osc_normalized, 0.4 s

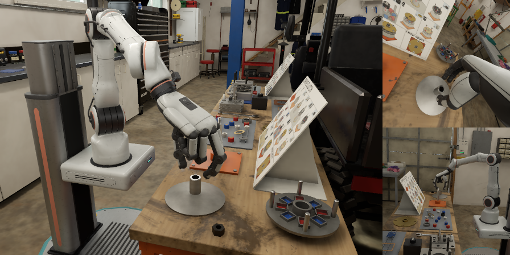R 502 -326 90, 0 1 -100, 96 -27 0, 56, tips 22 27 177, 33 104 178, 9 105 178, -14 57 94, -30 55 85. Base. Camera 647 -954 419, -23 91 -33, 97 25 1

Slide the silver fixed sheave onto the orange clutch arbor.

[0.019, -0.017, -0.194, -0.016, -0.010, 0.000, 0.30, 0.001, 0.021, -0.006, 0.000, -0.001, -0.003, 0.000, -0.021, 0.003, -0.001, -0.001, -0.003, -0.003, 0.002, -0.001, 0.000, 0.000, 0.000]
